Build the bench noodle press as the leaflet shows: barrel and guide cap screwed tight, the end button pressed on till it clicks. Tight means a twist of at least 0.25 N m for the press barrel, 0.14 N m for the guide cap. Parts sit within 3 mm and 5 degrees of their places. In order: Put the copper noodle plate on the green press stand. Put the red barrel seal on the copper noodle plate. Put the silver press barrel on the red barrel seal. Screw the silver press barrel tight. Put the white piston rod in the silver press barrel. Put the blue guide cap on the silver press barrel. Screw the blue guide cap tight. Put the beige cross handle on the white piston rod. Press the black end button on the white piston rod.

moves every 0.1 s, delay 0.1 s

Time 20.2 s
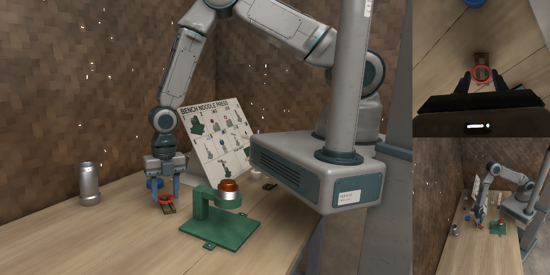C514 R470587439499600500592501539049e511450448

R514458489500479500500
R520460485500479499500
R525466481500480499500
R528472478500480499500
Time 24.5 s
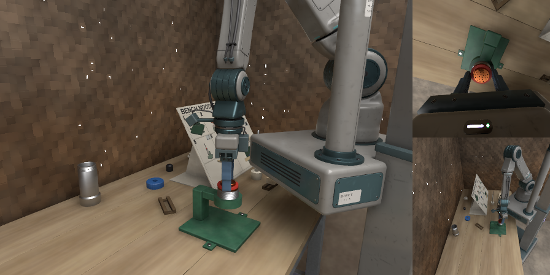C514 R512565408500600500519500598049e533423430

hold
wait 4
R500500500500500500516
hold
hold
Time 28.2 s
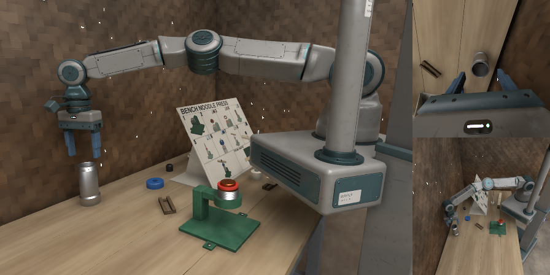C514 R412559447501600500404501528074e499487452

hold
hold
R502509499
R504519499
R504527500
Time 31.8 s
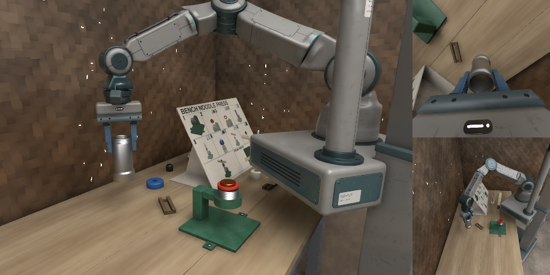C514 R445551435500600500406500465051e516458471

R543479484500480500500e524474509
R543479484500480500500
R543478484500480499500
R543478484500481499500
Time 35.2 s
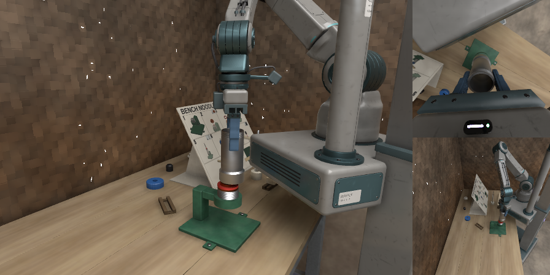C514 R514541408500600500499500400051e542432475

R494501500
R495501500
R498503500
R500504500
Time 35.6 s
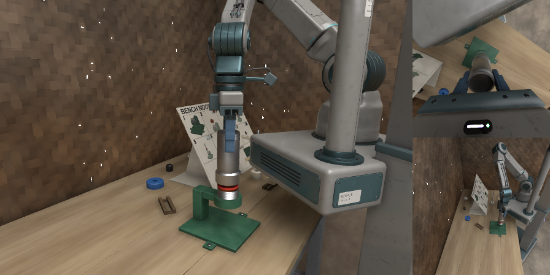C514 R512542408500600500499500400051e540434475

R501505500
R500505500
R500505500
R500504500
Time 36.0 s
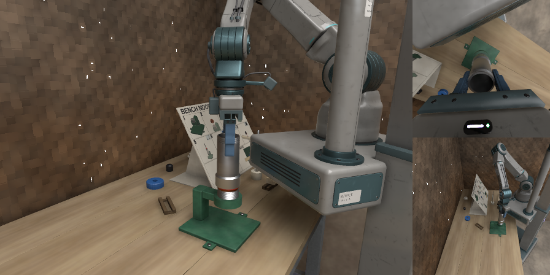C514 R512544408500600500499500400051e538434475

R501504500
R500504500e495505501
R500504500
R500503500
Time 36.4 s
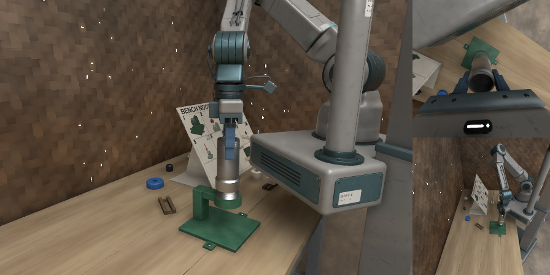C514 R512546408500600501499501400051e537435475

R500499500
hold
hold
hold
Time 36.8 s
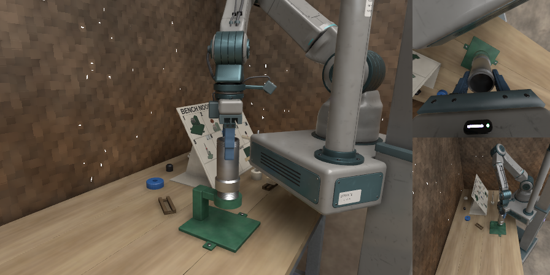C514 R512546408500600500499500400051e537436475

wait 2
R501500500
R501501500
R501503500
R500505500
R500499500
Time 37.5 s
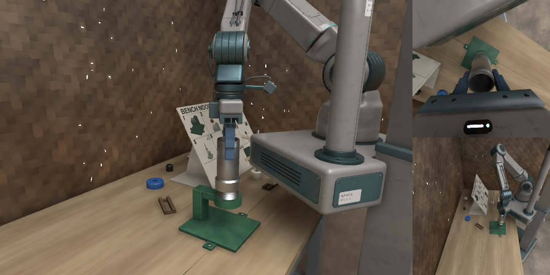C514 R512546408500600501499501400051e537436475

hold
hold
hold
hold
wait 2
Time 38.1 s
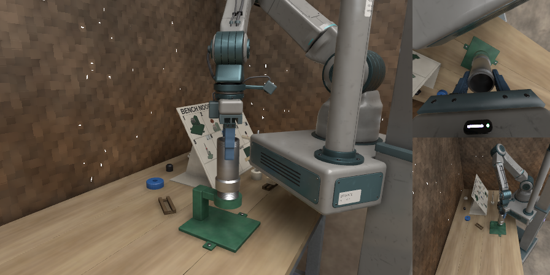C514 R512546408500600500499500400051e537436475

R500500500
R500501500
R501502500
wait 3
R500502500
R500502501
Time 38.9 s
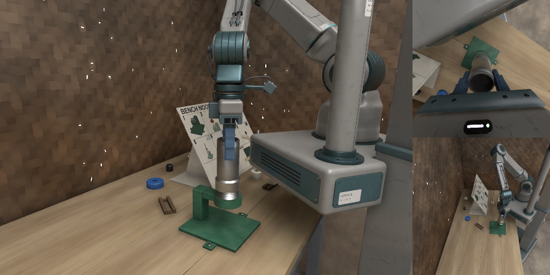C514 R512546408500600501499501400051e536436475

R501502501
R502502501
R502502500
R501502499
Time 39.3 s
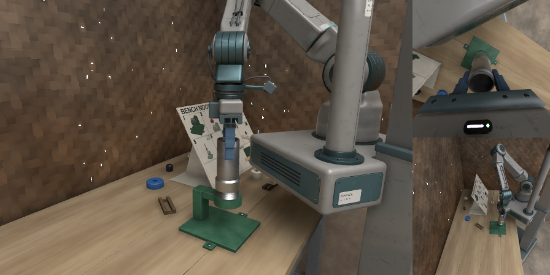C514 R512546408500600500499500400051e537436475

hold
R500502499
hold
R499501500
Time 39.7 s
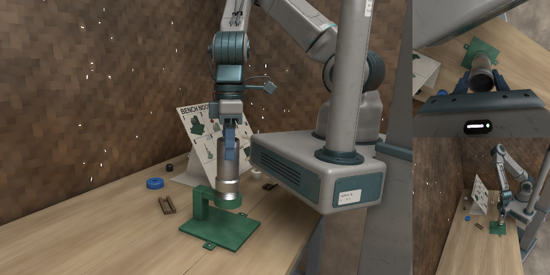C514 R512546408500600501499501400051e536436474

hold
R499502501
R500502502
hold
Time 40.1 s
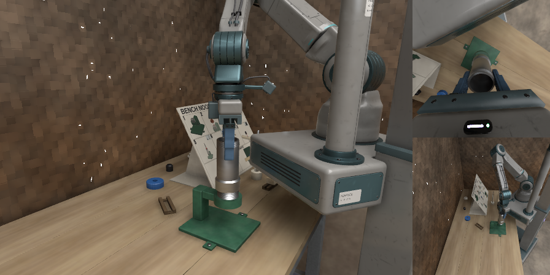C514 R512546408501600501499501400051e536436475

hold
R501502503
hold
R502502502
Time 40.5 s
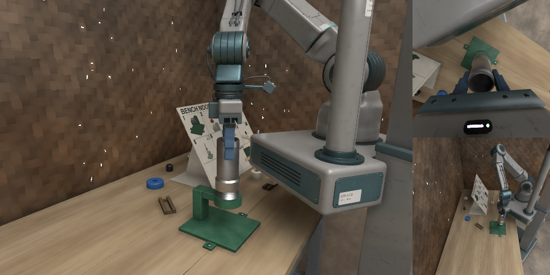C514 R512546408500600500499500400051e537436475

R502501500
R500500500
R500500501
R500501501500500500500
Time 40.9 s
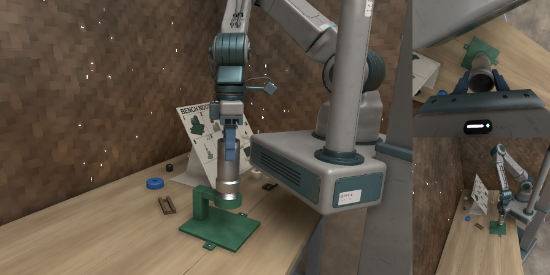C514 R512547408500600500499500400051e537436475

R500502500
R500502500499500501500
R499503500
R499503500499500500500
R500503500
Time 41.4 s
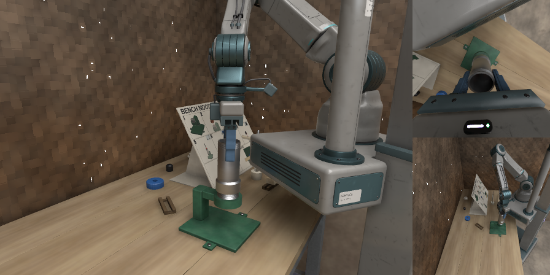C514 R513547408500600499499499400051e537436475

hold
R500502500500500499500
hold
R500501500501500499500
hold
R500502501
R501502501
hold
R501502500
R501502499
hold
R500501500
R499502499
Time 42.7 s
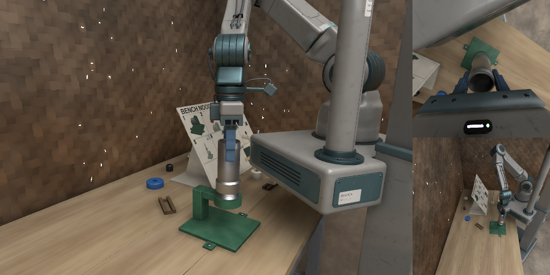C514 R513547408500600499499499400051e536436475

hold
R499502500
R499501501
R498501501
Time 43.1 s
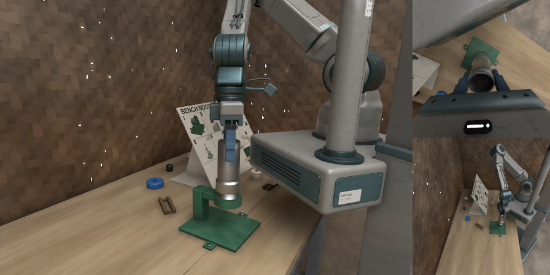C514 R513547408500600499499499400051e536436475

R499502501
R499502502
R500502502
hold
R501502503
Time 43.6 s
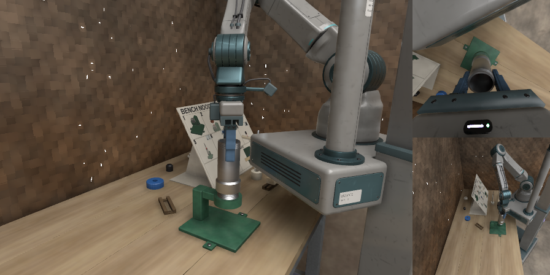C514 R513547408500600499499499400051e537436475

R502502502
hold
R502501501
R503502501
R504502501
R503502500
R503502499
hold
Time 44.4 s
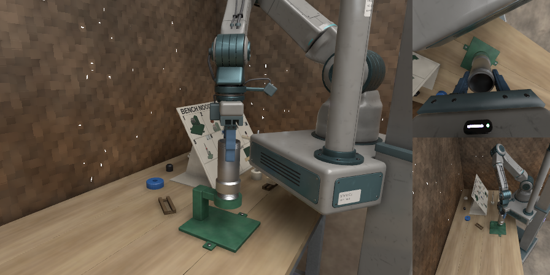C514 R513547408500600499499499400051e537436475

R503502498
R502502498
R501502497
hold
R500501497
R499501497
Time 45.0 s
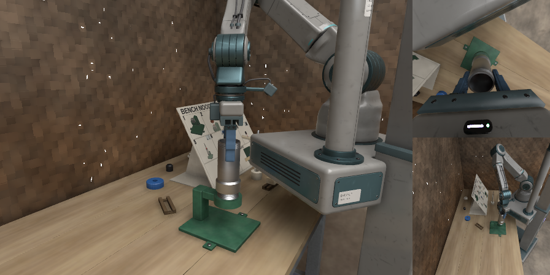C514 R513547408500600499499499400051e536436475

R498501497
R500499499500500500500
hold
hold
hold
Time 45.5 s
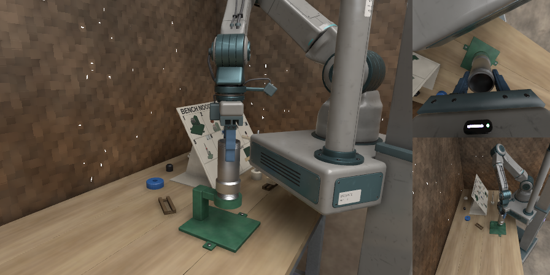C514 R513547408500600499499499400051e537436475

R500499499
hold
R500499499500514500500
R500499499500535500500
R500500499500551500500
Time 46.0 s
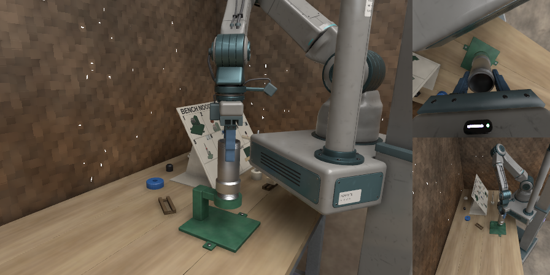C514 R513547408500600499493499400051e537435474

R500500499500556500500
R500500499500556500500
R500500499501556501500e509482475
R500500499501557501500
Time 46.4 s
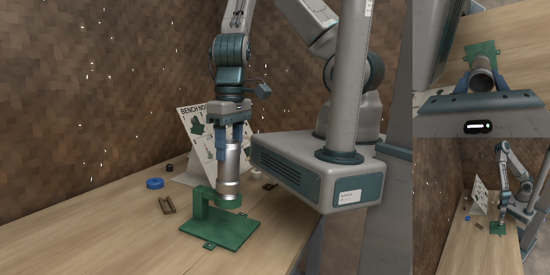C514 R513547408500600499428500431051e540427465

R500500499501557500500
R500500499500556500500
R500500499500556501500
R501500499501556501500
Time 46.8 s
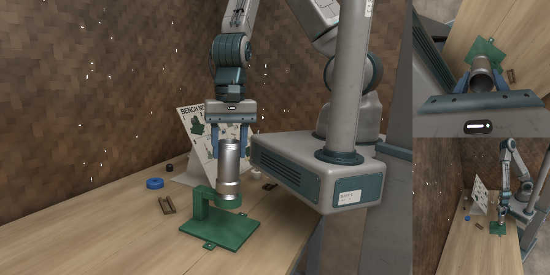C514 R512547408500600499400500503051e544421455

R501500499501557500500
R501500499501557500500
R501499499501556500500
R501499499501556500500
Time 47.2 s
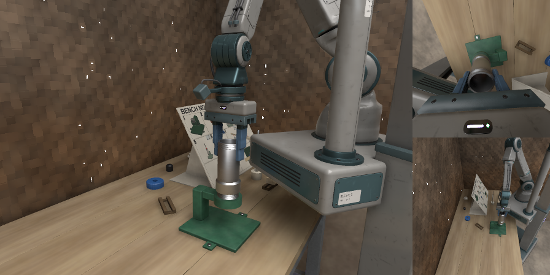C514 R512547408500600499432500573051e547416445

R501499499501556500500
R501499499501557500500
R501499499501556500500
R501499499501556500500
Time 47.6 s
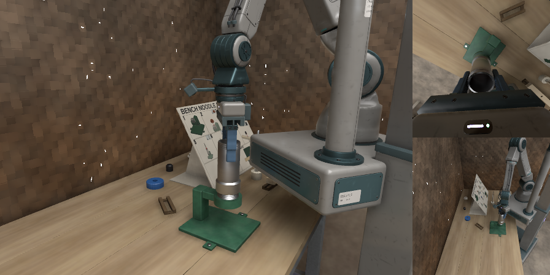C514 R512547408500600499504501600051e550414437

R501499499501556500500
R501499499501557500500
R501499499501557499500
R501499499501556499500
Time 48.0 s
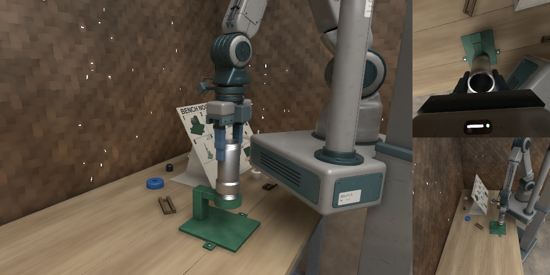C514 R512547408500600499574501567051e551413431

R501499499501556499500
R501499499501543499500
R501499499501522499515
R501500499
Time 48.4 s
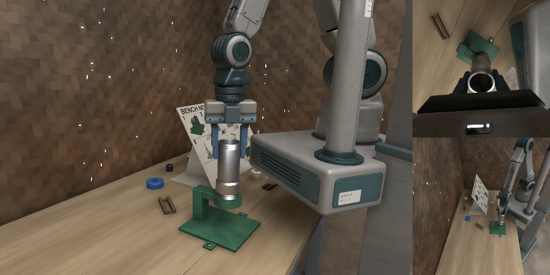C514 R512547409499600500600501501051e553412426

hold
hold
hold
R501500500500486500500
